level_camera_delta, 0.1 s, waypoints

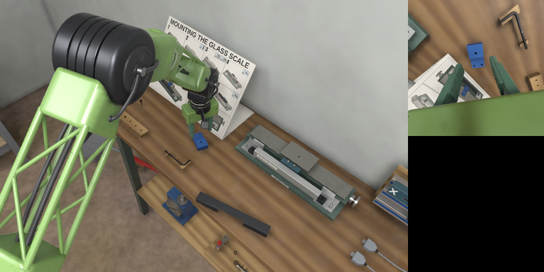R -10 897 733, 0 100 0, -90 0 -43, 55. Base. Camera 1851, 0 78 62, 100 0 0

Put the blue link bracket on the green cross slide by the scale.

R500508500 B500500500
